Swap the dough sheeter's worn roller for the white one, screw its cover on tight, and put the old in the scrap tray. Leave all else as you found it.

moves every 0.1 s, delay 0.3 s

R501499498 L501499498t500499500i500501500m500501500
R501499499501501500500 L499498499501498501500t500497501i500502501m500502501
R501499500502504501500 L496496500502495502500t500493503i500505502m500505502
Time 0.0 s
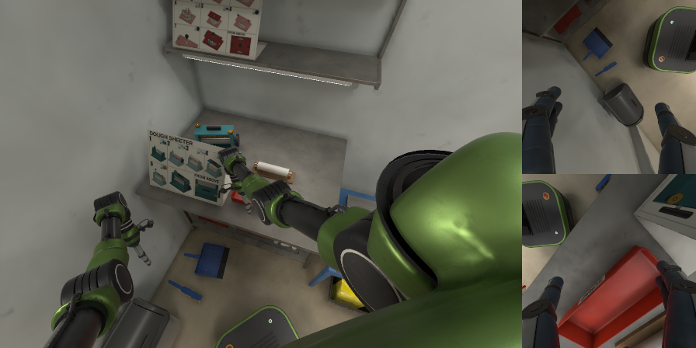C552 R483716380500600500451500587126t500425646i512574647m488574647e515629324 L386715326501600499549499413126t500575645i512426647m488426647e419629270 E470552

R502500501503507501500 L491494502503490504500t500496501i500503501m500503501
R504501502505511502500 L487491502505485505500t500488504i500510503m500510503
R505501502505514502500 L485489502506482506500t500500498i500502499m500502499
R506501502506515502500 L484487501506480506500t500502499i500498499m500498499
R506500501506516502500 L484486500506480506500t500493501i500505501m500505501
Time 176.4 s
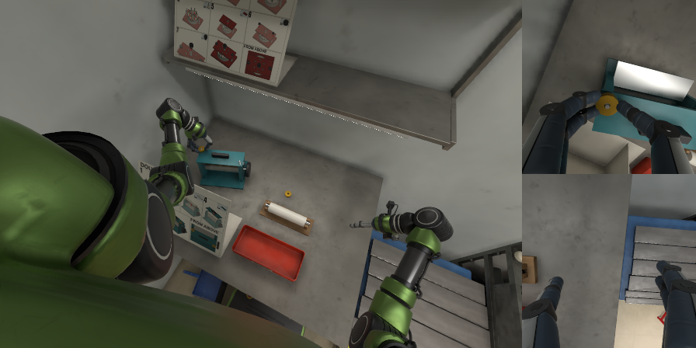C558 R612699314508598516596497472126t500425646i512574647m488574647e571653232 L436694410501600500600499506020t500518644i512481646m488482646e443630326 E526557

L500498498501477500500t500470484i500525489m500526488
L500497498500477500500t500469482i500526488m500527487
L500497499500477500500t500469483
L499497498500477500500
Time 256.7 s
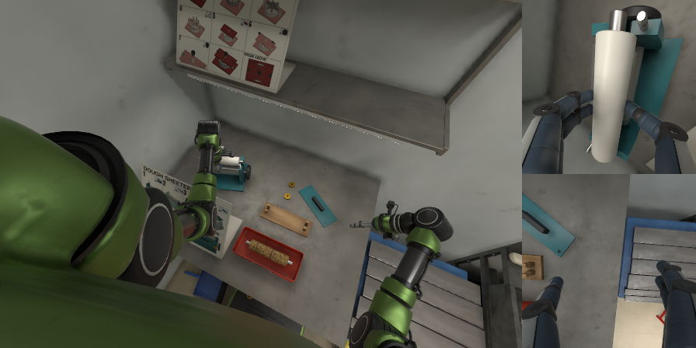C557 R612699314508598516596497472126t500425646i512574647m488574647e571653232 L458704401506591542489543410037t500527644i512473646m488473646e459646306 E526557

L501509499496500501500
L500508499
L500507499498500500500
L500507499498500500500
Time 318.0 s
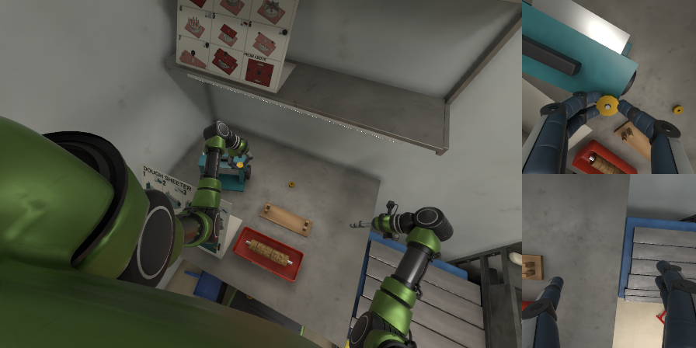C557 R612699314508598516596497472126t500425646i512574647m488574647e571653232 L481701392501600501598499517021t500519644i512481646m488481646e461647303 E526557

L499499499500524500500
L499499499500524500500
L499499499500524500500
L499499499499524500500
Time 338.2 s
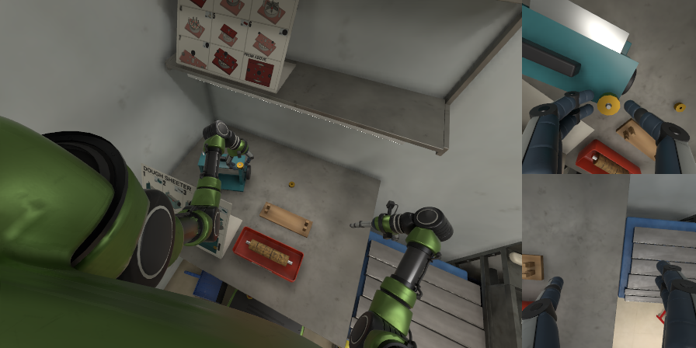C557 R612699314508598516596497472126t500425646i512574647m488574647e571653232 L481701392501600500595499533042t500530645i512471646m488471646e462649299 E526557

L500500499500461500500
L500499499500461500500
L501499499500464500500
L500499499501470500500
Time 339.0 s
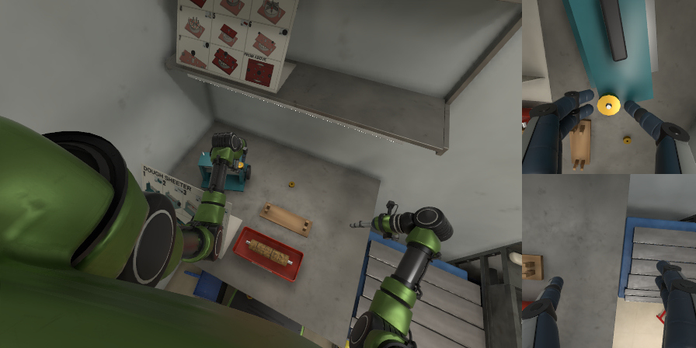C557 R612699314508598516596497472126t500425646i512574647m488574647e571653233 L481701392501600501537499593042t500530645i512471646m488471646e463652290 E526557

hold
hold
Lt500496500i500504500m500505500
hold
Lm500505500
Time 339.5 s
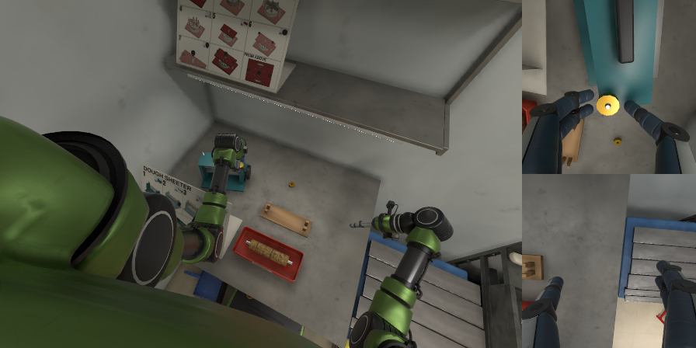C557 R612699314508598516596497472126t500425646i512574647m488574647e571653232 L481701392500600501531499595042t500530645i512471646m488471646e464652290 E526557

Lt500496500i500504500m500505500
Lm500505500
Lt500496500i500504500m500505500
Lt500496500i500504500m500505500
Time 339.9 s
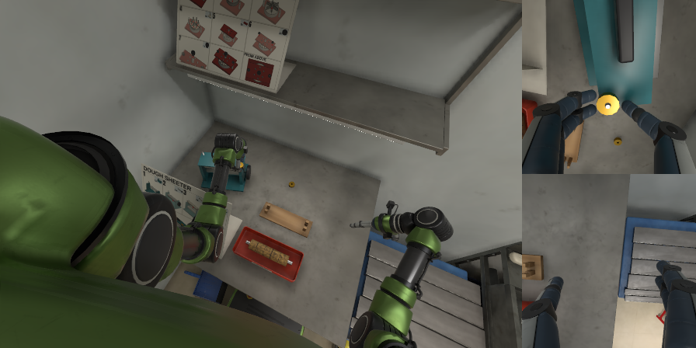C557 R612699314508598516596497472126t500425646i512574647m488574647e571653232 L481701392500600501531499595033t500526645i512475646m488477646e464652290 E526557

Lt500496501i500504501m500505500
Lt500499501i500504501m500499500
Lt500497499i500502500m500503499
Lt500491496i500506497m500508497
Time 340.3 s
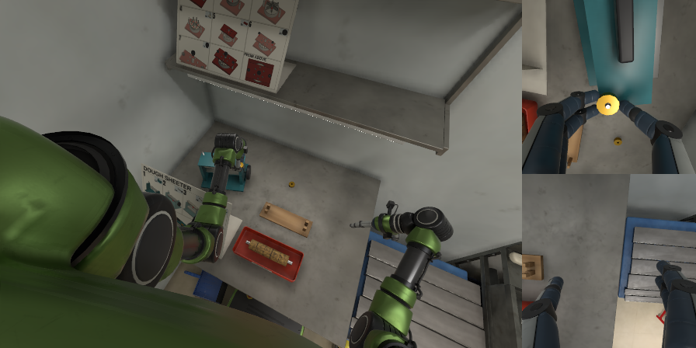C557 R612699314508598516596497472126t500425646i512574647m488574647e571653233 L481700392500600501531499595025t500522646i512479647m488481647e464652290 E526557

Lt500488495i500508496m500510496
L500500499500502500500t500490496
L500499499500507500500t500489496i500509497m500510497
L499499499500513500500
L499499499500518500500i500509498
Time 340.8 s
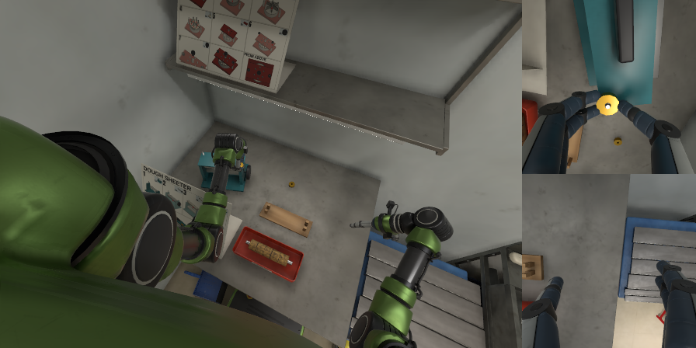C557 R612699314507598516596497472126t500425646i512574647m488574647e571653232 L481701392500600501532499595022t500520644i512480646m488482646e464652290 E526557

L499499499500522500500
L499499499500523500500t500489496m500510497
L499499499500524500500t500488496i500510497m500511497
L500499499501524500500t500486495i500511496m500512496
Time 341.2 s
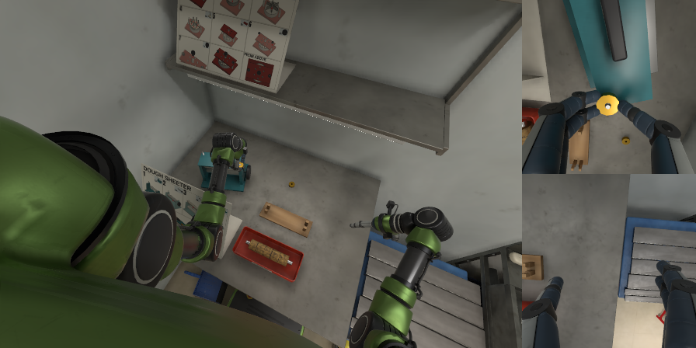C557 R612699314507598516596497472126t500425646i512574647m488574647e571653232 L481701392500600501548499587022t500520644i512480646m488482646e463651291 E526557

L499499499500524500500t500484494i500513496m500513496
L499500499500524499500
L499499499500524499500
L500499499500524500500i500512496
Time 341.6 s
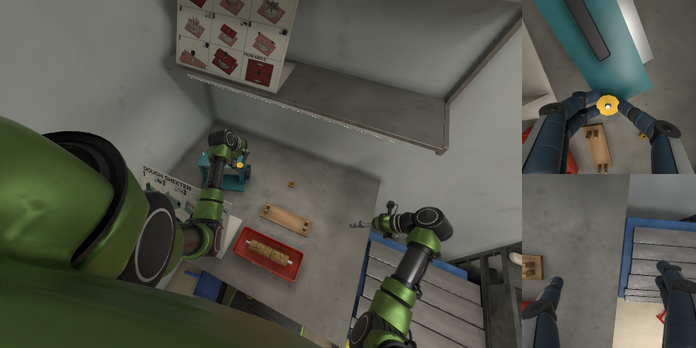C557 R612699314507598516596497472126t500425646i512574647m488574647e571653232 L481701392500600501571499571022t500520644i512480646m488482646e462651294 E526557

L500499499500524500500
L500500499500524500500
L500500499500524499500t500487496i500510497m500511497
L500499499500524500500t500485495i500512496m500512496
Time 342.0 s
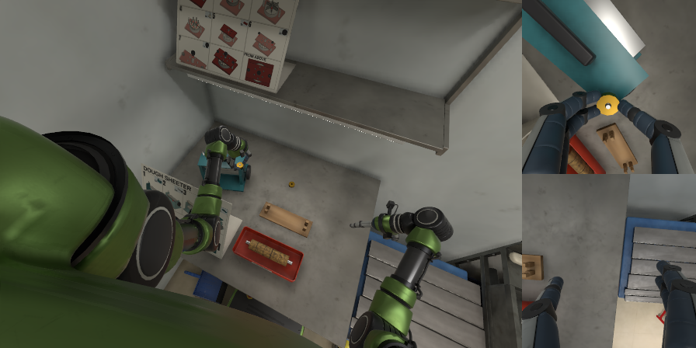C557 R612699314507598516596497472126t500425646i512574647m488574647e571653232 L481701392500600501588499548021t500520644i512480646m488482646e462649298 E526557

L499499499500524500500m500513496
L500500499500524500500t500484494
L499500499500524499500t500486495i500511496m500511496
L499499499500524500500t500484494i500512496m500513496
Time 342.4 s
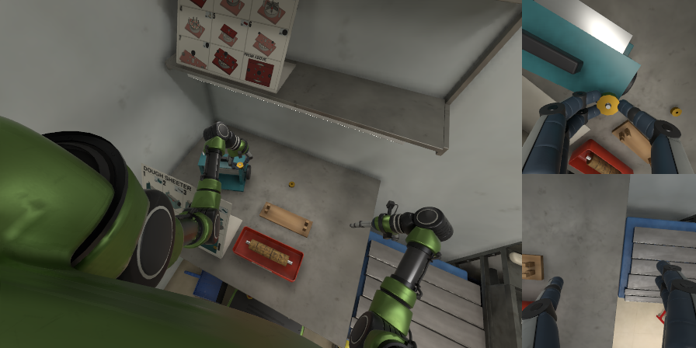C557 R612699314508598516596497472126t500425646i512574647m488574647e571653233 L481701392501600501598499521021t500520645i512480646m488482646e461648302 E526557

L499499499500524500500
L500499499500524500500
L500500499500524500500
L499499499500524500500
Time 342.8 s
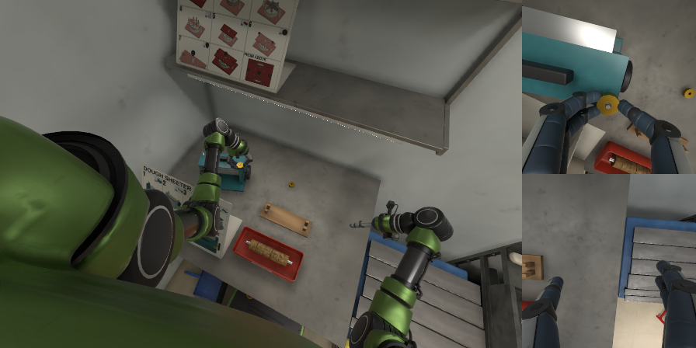C557 R612699314508598516596497472126t500425646i512574647m488574647e571653233 L481701392501600501600499493021t500520645i512480646m488483646e461646307 E526557

L499500499500524500500t500486495i500511496m500511496
L500500499500524500500t500484494i500512496m500513496
L500500499500522500500
L500500499500519500500
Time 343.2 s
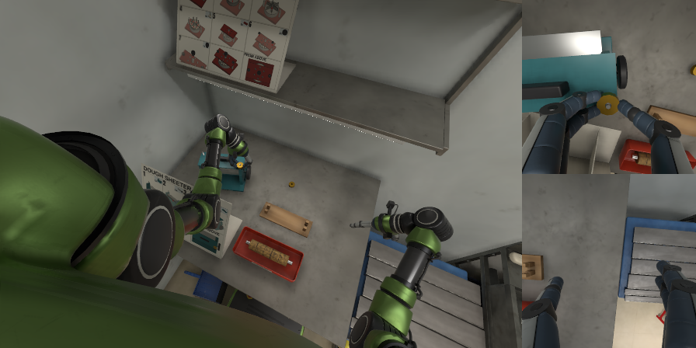C557 R612699314508598516596497472126t500425646i512574647m488574647e571653232 L481701392501600500594499465021t500520645i512480646m488483647e462643312 E526557

L500500499499514500500
hold
hold
hold
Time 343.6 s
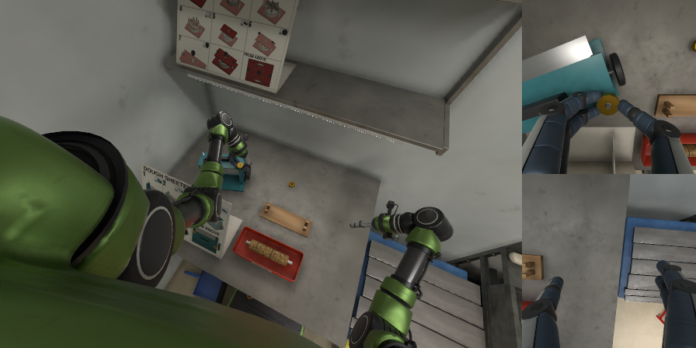C557 R612699314508598516596497472126t500425646i512574647m488574647e571653232 L481701392501600500584499446021t500520645i512481646m488483647e462641315 E526557

hold
Lt500492497i500506498m500506498
Lt500501500i500501500m500501500
Lt500502500i500499500m500499500
Lt500502500i500497500m500497500
Lt500503500i500496500m500496500
L500499499t500507500i500492500m500490500
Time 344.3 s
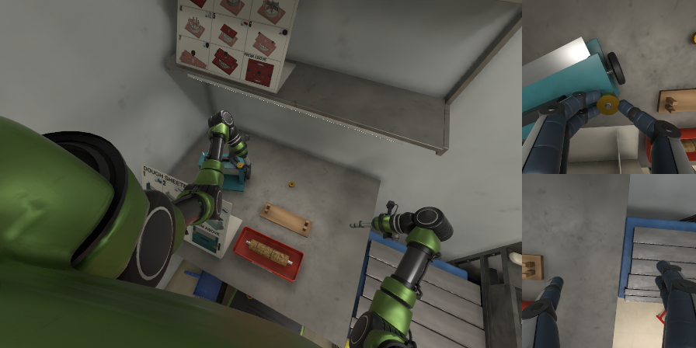C557 R612699314508598516596497472126t500425646i512574647m488574647e571653232 L481701392501600499582499442024t500522645i512479646m488482647e463640316 E526557

Lt500507500i500494500
hold
hold
Lt500501501
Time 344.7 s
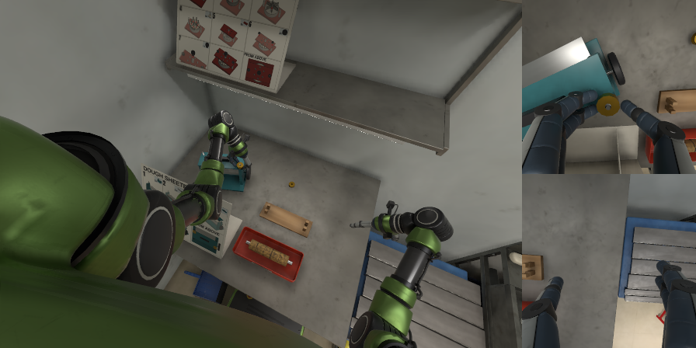C557 R612699314508598516596497472126t500425646i512574647m488574647e571653232 L481701392501600499582499442038t500528645i512473646m488473647e463640316 E526557

L500499499500496500500
L500499499500488500500
L499499499501479500500
L499499499501470500500
L499499499500465500500
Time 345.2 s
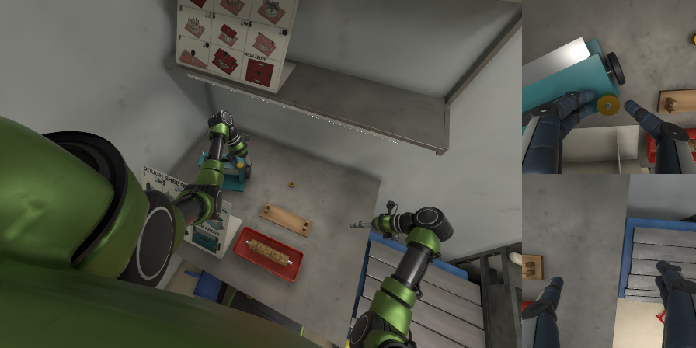C557 R612699314508598516596497472126t500425646i512574647m488574647e571653232 L481701392501600499583499444042t500531646i512472646m488471647e463641315 E526557

L500499499500462500500
L500499499500461500500
L500500498501461500500
L500499499501461500500
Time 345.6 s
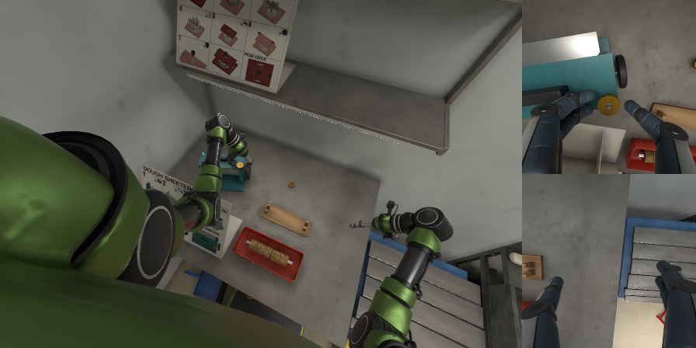C557 R612699314508598516596497472126t500425646i512574647m488574647e571653232 L480701392501600500595499470042t500531646i512472646m488471647e462643311 E526557

L500500498501461500500
L500499498501462500500
L500499498501462500500
L501499499501462500500
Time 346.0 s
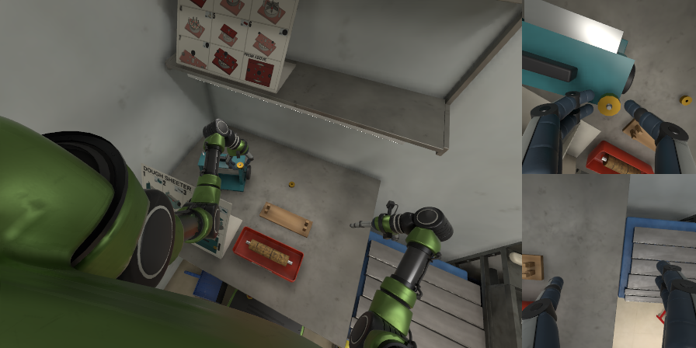C557 R612699314508598516596497472126t500425646i512574647m488574647e571653232 L481701392501600500598500521042t500531646i512472646m488471647e461648301 E526557

L501499499501461500500
L500499499500461500500
L500499499500461500500
L500499499501465500500
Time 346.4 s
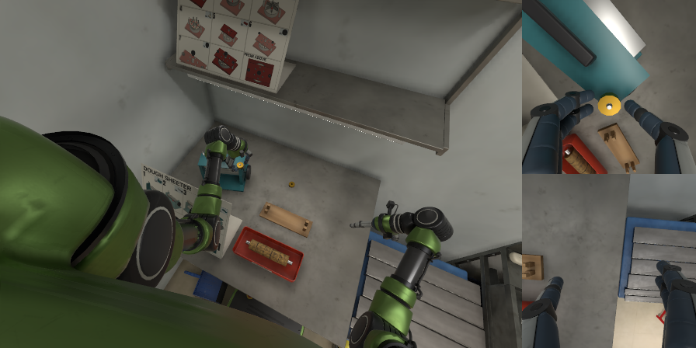C557 R612699314508598516596497472126t500425646i512574647m488574647e571653232 L481701392500600500578500562042t500530646i512472646m488471647e462650295 E526557

L500499500501470500500
L500499500501479500500
hold
hold
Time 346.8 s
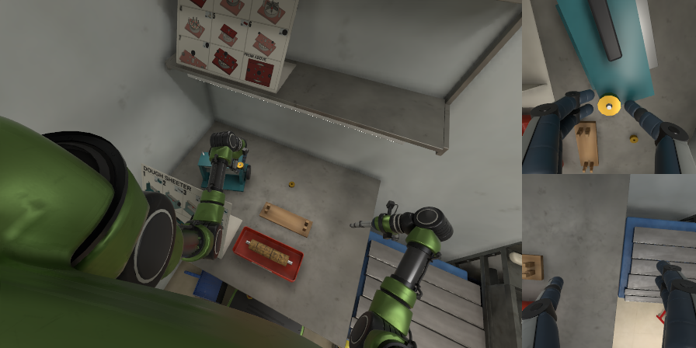C557 R612699314508598516596497472126t500425646i512574647m488574647e571653232 L481701392500600500548500588042t500530646i512472646m488471647e463651291 E526557

hold
hold
Lt500495500i500504501m500505500
Lt500494500m500506500
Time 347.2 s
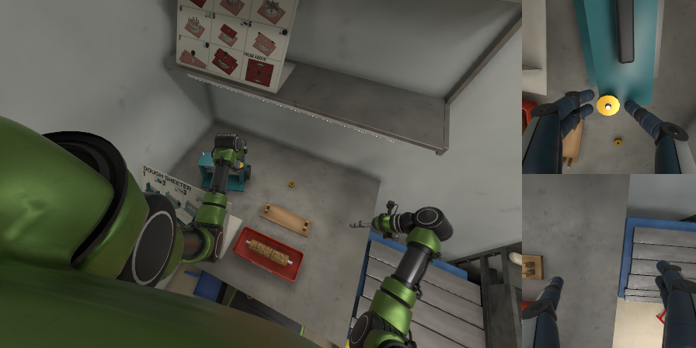C557 R612699314508598516596497472126t500425646i512574647m488574647e571653233 L481701392500600501531499595042t500530646i512472646m488471647e464652290 E526557

Lt500494500i500505500m500506500
Lt500494500i500506500m500506500
Lt500494500i500506500m500506500
Lt500494500i500506500m500506500
Lt500500499i500506500m500506500
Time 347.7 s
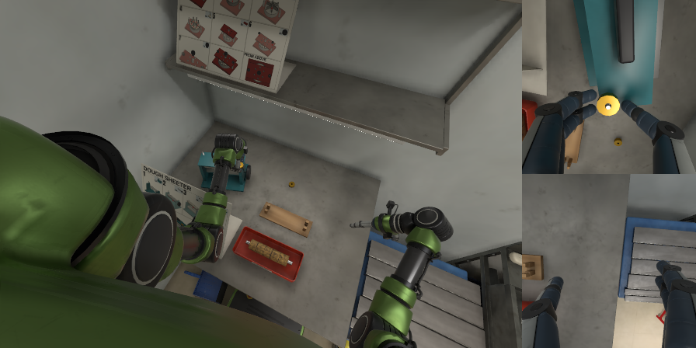C557 R612699314508598516596497472126t500425646i512574647m488574647e571653232 L481701392500600501531499595031t500524646i512476647m488476647e464652290 E526557

Lt500497499i500502499m500502499
Lt500490497i500506498m500506498
Lt500483494i500510496m500510496
Lt500480492i500513495m500514495
L500499499500504500500
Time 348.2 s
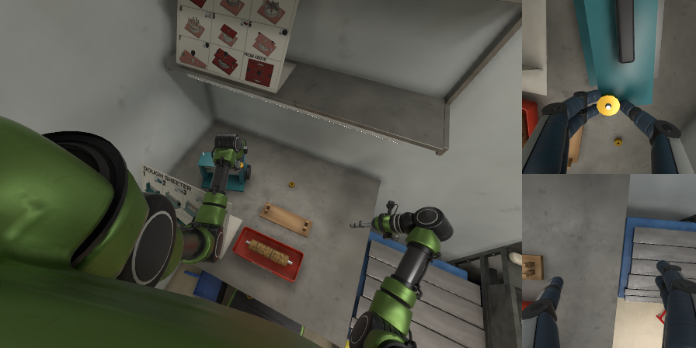C557 R612699314508598516596497472126t500425646i512574647m488574647e571653233 L481701392500600501531499595024t500522646i512481647m488481647e464652290 E526557

L500499498500510500500t500482493
L500499498500516500500t500487496i500509497m500510496
L500499498500520500500
L500499498500523500500t500485495i500510497m500512496
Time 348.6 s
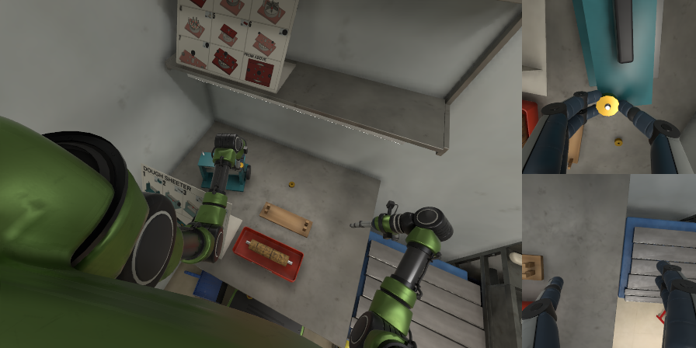C557 R612699314508598516596497472126t500425646i512574647m488574647e571653232 L481701392500600501535499594022t500520645i512482646m488481647e463651290 E526557

L500499499500524499500t500486495i500509497m500511497
L500498499500524499500t500484494i500511496m500512496
L500499498500524500500t500483493i500512495m500513495
L499499498500524500500t500487496i500509497m500510497
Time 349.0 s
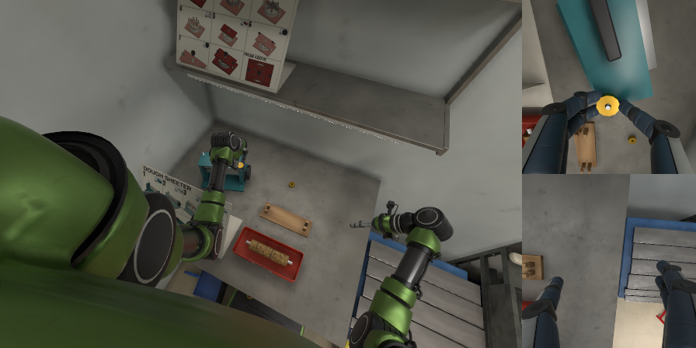C557 R612699314508598516596497472126t500425646i512574647m488574647e571653232 L481701392500600501557499582022t500521645i512482647m488481647e463651292 E526557

L500499498500524500500
L500498498500524499500t500486495m500511496
L500499499500524500500t500484494i500510497m500512496
L500499499500524500500t500487495i500509497m500510496
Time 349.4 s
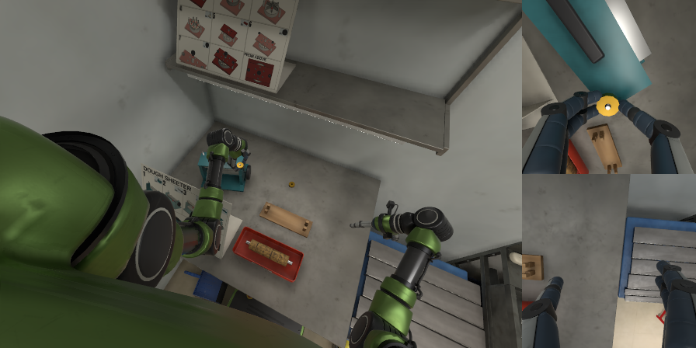C557 R612699314508598516596497472126t500425646i512574647m488574647e571653232 L481701392500600501578499563022t500521645i512482646m488481647e462650295 E526557

L500499499500524500500t500486495m500511496
L500498498500524500500t500487496m500510497
L499499498500524500500
L499499499500524500500
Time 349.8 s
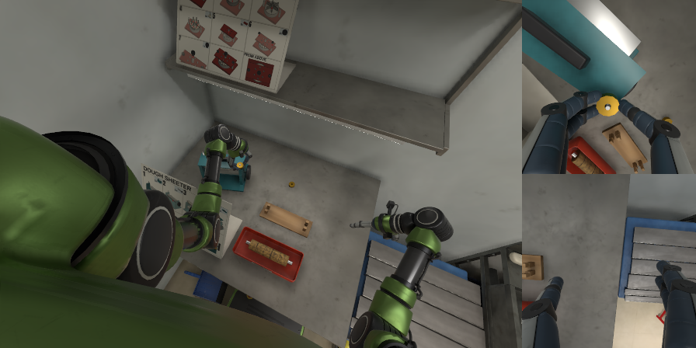C557 R612699314508598516596497472126t500425646i512574647m488574647e571653232 L481701392500600501592499538022t500520645i512481646m488481646e462649299 E526557

L499499498500524499500
L499499498500524500500
L499499498500524500500t500486495m500511496
L499499498500524500500t500484494i500511496m500512496
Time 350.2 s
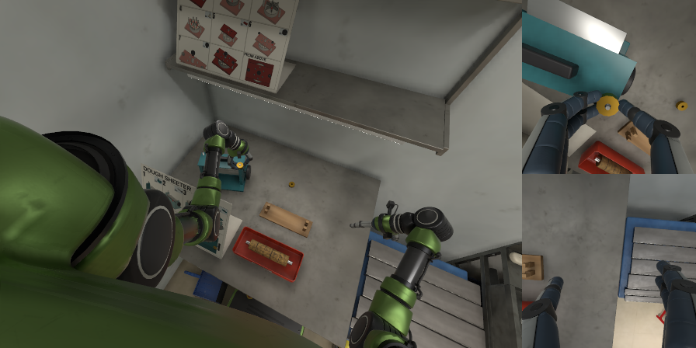C557 R612699314507598516596497472126t500425646i512574647m488574647e571653232 L481701392501600501599499514022t500521645i512481646m488481647e461647302 E526557

L499499499500523500500t500483494i500512496m500513496
L499499499500523500500t500482493i500513495m500514495
L499499499499524500500
L499499498499524500500i500512496
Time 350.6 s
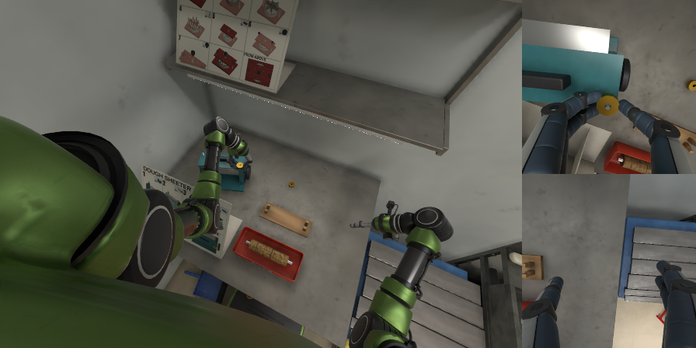C557 R612699314507598516596497472126t500425646i512574647m488574647e571653232 L481701392501600501599499486022t500521645i512482646m488481646e461645307 E526557

L499499498500524500500
L499499498500521500500
L499499498500517500500
L499499499500510500500
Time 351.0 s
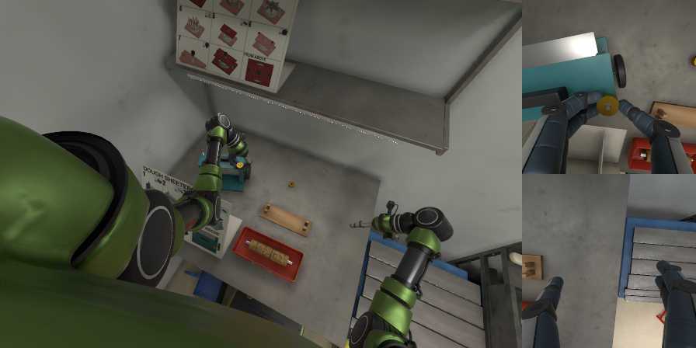C557 R612699314507598516596497472126t500425646i512574647m488574647e571653232 L481701392501600500590499456022t500520645i512482646m488481646e462642313 E526557

hold
hold
hold
Lt500486495i500509497m500511496
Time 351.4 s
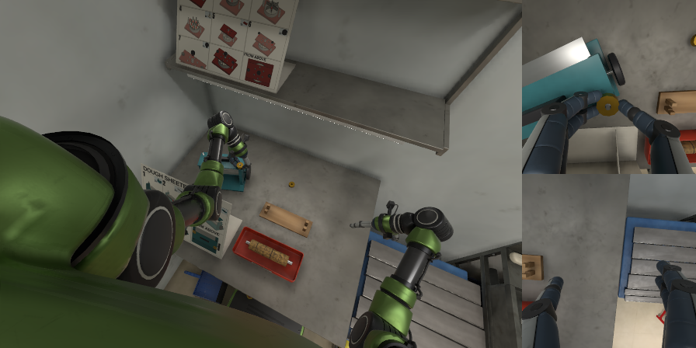C557 R612699314507598516596497472126t500425646i512574647m488574647e571653232 L481701392502600500582499443022t500520645i512482646m488481646e462641315 E526557

Lt500495499i500503499m500504499
Lt500501500i500499500m500499500
Lt500502500i500498500m500498500
Lt500503500i500497500m500497500
Lt500503500i500496500m500496500
Lt500508500i500492500m500492500
Li500493500
Lt500504500
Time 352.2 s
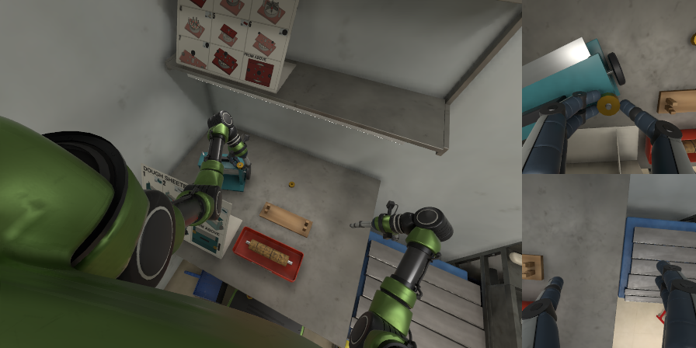C557 R612699314508598516596497472126t500425646i512574647m488574647e571653232 L481701392501600500582499443027t500524646i512480646m488479647e462641316 E526557

hold
L500498498500499500500i500499500
L500498499500493500500
L500499499500484500500
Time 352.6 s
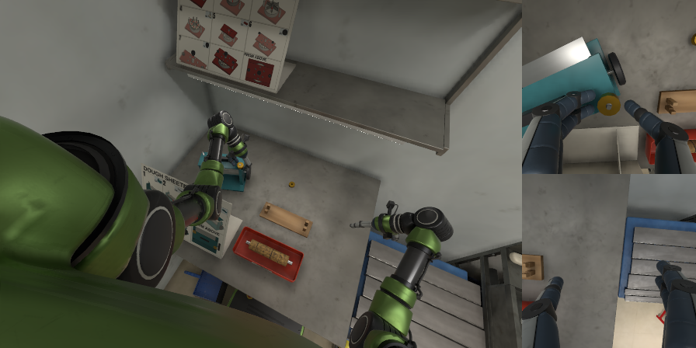C557 R612699314508598516596497472126t500425646i512574647m488574647e571653232 L481701392501600500582499443042t500531646i512472647m488471647e462641316 E526557

L500499499500474500500
L499500499500467500500
L500499499500463500500
L500499499500462500500
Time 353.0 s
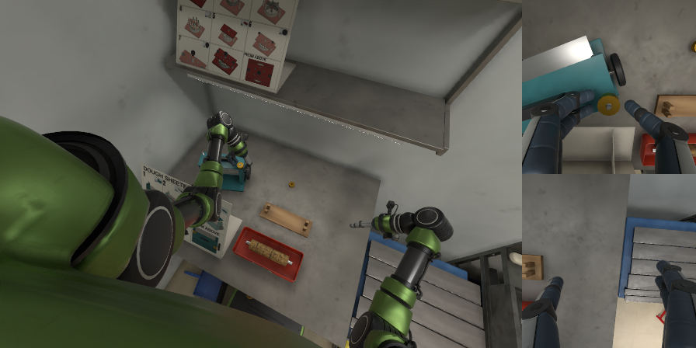C557 R612699314508598516596497472126t500425646i512574647m488574647e571653232 L481701392501600500590499456042t500531646i512472647m488471647e462642313 E526557

L500499499500461500500
L500499499501461500500
L500500498501461500500
L500499498501462500500
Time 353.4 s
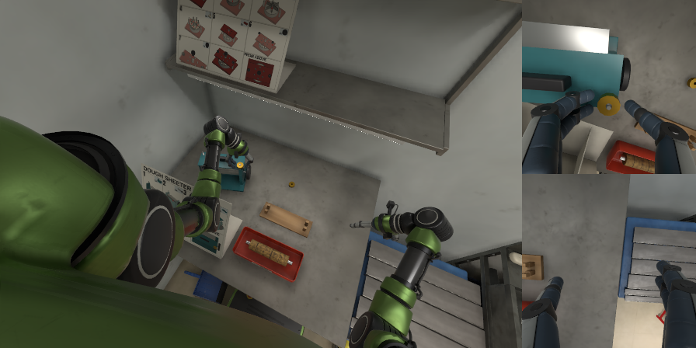C557 R612699314508598516596497472126t500425646i512574647m488574647e571653232 L481701392501600500600499493042t500531646i512472647m488471647e461645308 E526557

L500499498501462500500
L500499499500462500500
L500499499500461500500
L500499500500461500500
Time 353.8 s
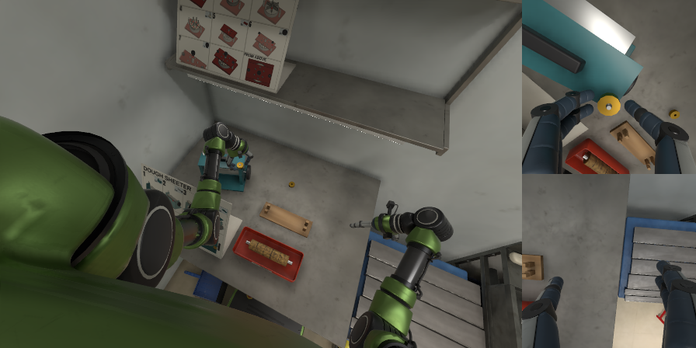C557 R612699314508598516596497472126t500425646i512574647m488574647e571653232 L481701392501600500590499543042t500531646i512472647m488471647e462649298 E526557

L500499499501461500500
L501499499501462500500
L500499499501467500500
L500499500501474500500
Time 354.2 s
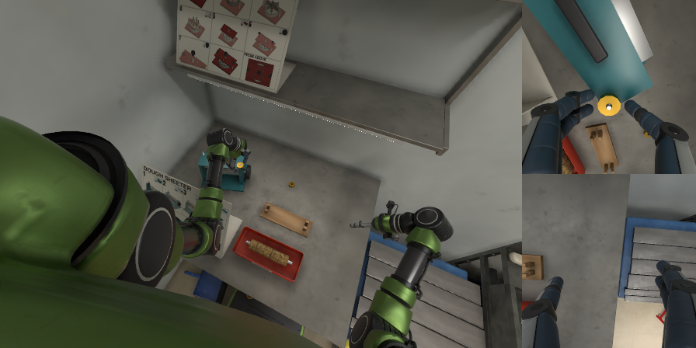C557 R612699314508598516596497472126t500425646i512574647m488574647e571653232 L481701392501600500562500578042t500531646i512472647m488471647e463651293 E526557

L500499500501484500500
L500500499
hold
hold
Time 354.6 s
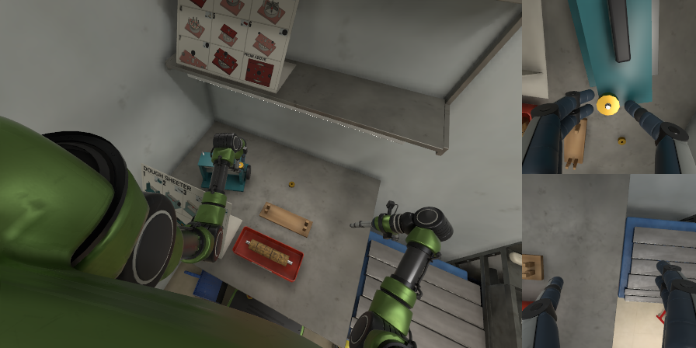C557 R612699314508598516596497472126t500425646i512574647m488574647e571653233 L481701392501600501533499594042t500531646i512472647m488471647e463652290 E526557

hold
Lt500495500i500504500m500504500
Lt500494500i500505500m500505500
Lt500494500i500505500m500505500
Lt500494500i500505500m500505500
Lt500494500i500505500m500505500
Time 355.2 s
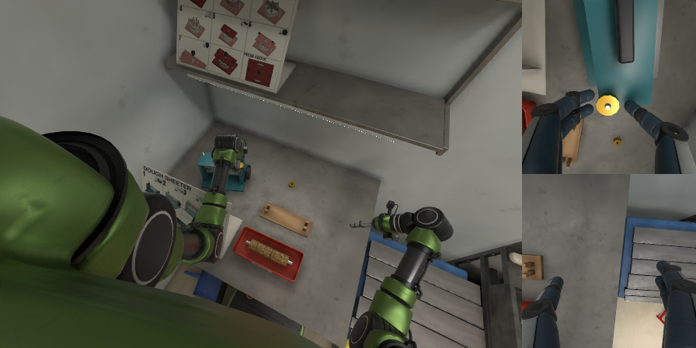C557 R612699314508598516596497472126t500425646i512574647m488574647e571653232 L481701392500600501531498595038t500528646i512473647m488473647e464652290 E526557

Lt500494500i500505500m500505500
Lt500494500i500505500m500505500
Lt500496498i500502499m500502499
Lt500490496i500507498m500507498
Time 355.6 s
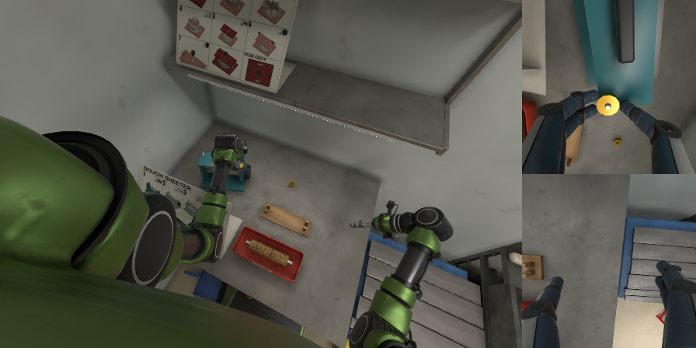C557 R612699314508598516596497472126t500425646i512574647m488574647e571653232 L481701392500600501531499595027t500522646i512478647m488478647e464652290 E526557

Lt500484493i500511496m500512496
L499499499500501500500t500482492i500513495m500513495
L499499499500505500500t500483493i500513495m500513495
L499499498500510500500
L499499498500516500500
L499499498500520500500
L499498498500523500500
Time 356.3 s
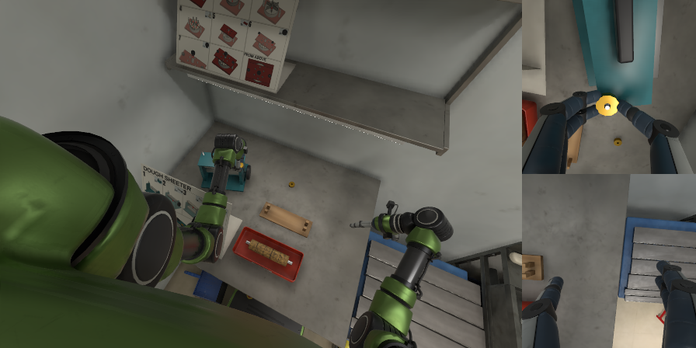C557 R612699314507598516596497472126t500425646i512574647m488574647e571653232 L481701392501600501532499595021t500519645i512481646m488481646e463652290 E526557

L500498498500524500500
L500498498500524500500
L499498499500524500500
L499498499500524500500
